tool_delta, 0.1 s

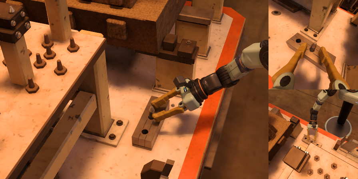R 46 862 846, -85 53 -4, -4 0 100, 38. Camera 934, -2 68 74, 100 3 0

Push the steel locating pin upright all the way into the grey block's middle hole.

R510500468500500500538
